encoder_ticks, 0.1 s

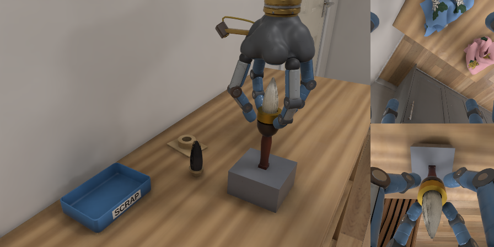R joints 49 98 -105 122 88 -73 -163, 567 -187 190, 1 0 -100, -57 -82 0, 56, tips 0 -38 179, 37 0 178, 0 38 179, -38 0 179. L joints 69 87 -82 93 -93 98 -66, 675 516 296, 0 0 -100, 0 -100 0, 195, tips 0 110 179, 110 0 179, 0 -110 179, -110 0 179. Torso joints 431. Camera 297 336 461, 61 -64 -46, -73 -68 -2
2607,3162,848,3440,3048,1221,197,56,0,-38,179,37,0,178,0,38,179,-38,0,179,2832,3034,1112,3110,991,3160,1296,195,0,110,179,110,0,179,0,-110,179,-110,0,179,431

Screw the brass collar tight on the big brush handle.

2606,3161,848,3439,3048,1220,213,46,0,-33,179,33,0,178,0,33,179,-34,0,179,2832,3034,1112,3110,990,3160,1296,195,0,110,179,110,0,179,0,-110,179,-110,0,179,431
